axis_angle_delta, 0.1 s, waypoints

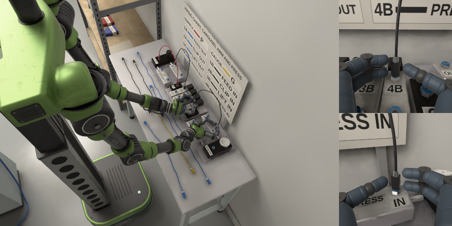R 661 -168 870, 97 -23 -8, -23 -97 7, 22, tips 0 -20 130, 12 18 130, -12 19 130. L 626 34 869, 100 0 -6, 0 -100 -9, 21, tips 0 20 129, 12 -18 131, -12 -18 131. Base. Camera 118 -696 2105, 23 49 -84, 91 -42 0

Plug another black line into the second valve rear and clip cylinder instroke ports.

right position: -0.8 0.2 0.8; gripper: 2.2; thumb: 0.0 -0.1 0.0; index: 0.0 0.0 0.0; middle: 0.0 0.0 0.0
left position: -0.8 0.0 0.8; gripper: 2.2; thumb: 0.0 0.1 0.1; index: 0.0 0.0 0.0; middle: 0.0 0.0 0.0
base: 0.0 0.0 0.0
